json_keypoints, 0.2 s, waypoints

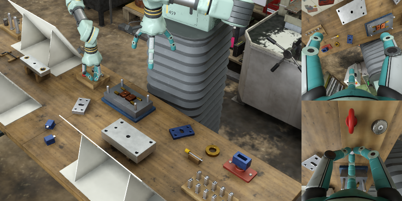R 334 -330 52, 0 1 -100, -80 60 0, 7, tips 0 -11 147, 11 7 147, -10 6 147. L 478 109 430, 0 0 -100, 0 -100 0, 142, tips 0 82 147, 71 -41 147, -71 -41 147. Camera 1532 830 1243, -64 -44 -63, -57 82 1
{"right": {"points": [333.9, -331.4, 171.8, 344.9, -338.7, 51.7, 323.1, -322.2, 51.8], "thumb": [0.0, -10.8, 146.8], "index": [10.7, 6.7, 146.9], "middle": [-9.9, 5.8, 146.9]}, "left": {"points": [478.1, 108.8, 550.2, 477.9, 28.0, 430.0, 477.8, 190.1, 430.3], "thumb": [0.0, 82.0, 146.6], "index": [71.1, -41.0, 146.5], "middle": [-71.1, -41.0, 146.5]}}

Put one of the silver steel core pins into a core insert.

{"right": {"points": [333.4, -330.8, 183.4, 341.5, -335.9, 63.4, 325.5, -323.8, 63.5], "thumb": [0.0, -3.3, 143.4], "index": [1.6, 0.8, 142.1], "middle": [-1.4, 1.0, 142.5]}, "left": {"points": [477.7, 109.3, 550.3, 477.7, 28.3, 430.3, 477.5, 190.4, 430.3]}}
